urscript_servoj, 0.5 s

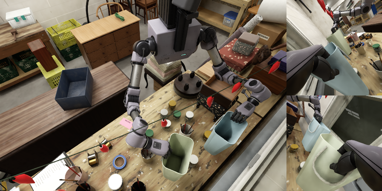R joints 32 24 92 72 -88 -47, 596 -259 1340, 17 31 -94, 43 83 35, 0, tips 15 40 123, 21 53 125, 5 50 125, -11 48 122, -28 48 109. L joints 21 25 105 77 -88 -47, 529 223 1315, 13 -34 -93, -33 87 -36, 0, tips 16 -36 123, 21 -48 125, 5 -47 124, -11 -46 121, -29 -51 109. Torso joints 803. Base. Camera 846 -425 2220, -60 14 -79, 29 96 -5
servoj([0.5661, 0.4169, 1.5976, 1.2593, -1.5387, -0.8287]) # right
rq_move(255) # right
set_thumb([0.015, 0.040, 0.123]) # right
set_index([0.021, 0.053, 0.125]) # right
set_middle([0.005, 0.050, 0.125]) # right
set_ring([-0.011, 0.048, 0.122]) # right
set_little([-0.028, 0.048, 0.109]) # right
servoj([0.3736, 0.4339, 1.8242, 1.3405, -1.5366, -0.8164]) # left
rq_move(255) # left
set_thumb([0.016, -0.036, 0.123]) # left
set_index([0.021, -0.048, 0.125]) # left
set_middle([0.005, -0.047, 0.124]) # left
set_ring([-0.011, -0.046, 0.121]) # left
set_little([-0.029, -0.051, 0.109]) # left
set_torso([0.803])
set_base([0.000, 0.000, 0.0000])

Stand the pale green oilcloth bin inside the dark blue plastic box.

servoj([0.5878, 0.4150, 1.7154, 1.2398, -1.5593, -0.6786]) # right
set_thumb([0.020, 0.075, 0.104]) # right
set_index([0.019, 0.030, 0.113]) # right
set_middle([0.005, 0.040, 0.119]) # right
set_ring([-0.010, 0.042, 0.119]) # right
set_little([-0.029, 0.047, 0.109]) # right
servoj([0.1468, 0.6364, 2.2888, 1.3681, -1.3381, -0.4549]) # left
set_thumb([0.020, -0.071, 0.105]) # left
set_index([0.019, -0.029, 0.114]) # left
set_middle([0.005, -0.038, 0.119]) # left
set_ring([-0.011, -0.042, 0.119]) # left
set_little([-0.030, -0.051, 0.109]) # left
set_base([0.000, 0.000, 0.0001])
